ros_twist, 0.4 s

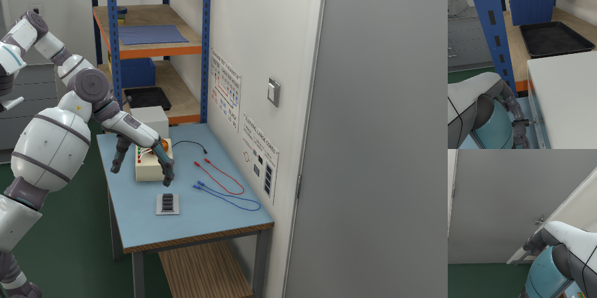R 655 -111 1304, 0 0 -100, 100 0 0, 119, tips 21 -13 152, 30 130 154, 6 130 155. L 146 912 840, 40 17 -90, 64 -75 14, 0, tips 23 -44 133, 27 -71 135, 9 -55 78. Base. Camera 1094 -1122 1974, -19 86 -48, 97 24 4

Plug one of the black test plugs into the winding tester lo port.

right_twist: {linear: {x: 0.000, y: 0.000, z: 0.000}, angular: {x: 0.00, y: 0.00, z: 0.00}}
right_gripper: {position: 0.119}
right_thumb: {thumb_x: 0.000, thumb_y: 0.000, thumb_z: 0.000}
right_index: {index_x: 0.000, index_y: 0.000, index_z: 0.000}
right_middle: {middle_x: 0.000, middle_y: 0.000, middle_z: 0.000}
left_twist: {linear: {x: 0.012, y: 0.009, z: -0.001}, angular: {x: 0.00, y: 0.00, z: 0.00}}
left_gripper: {position: 0.000}
left_thumb: {thumb_x: -0.001, thumb_y: -0.003, thumb_z: -0.001}
left_index: {index_x: 0.000, index_y: 0.000, index_z: 0.000}
left_middle: {middle_x: 0.000, middle_y: 0.000, middle_z: 0.000}
cmd_vel: {linear: {x: 0.000, y: 0.000}, angular: {z: 0.000}}
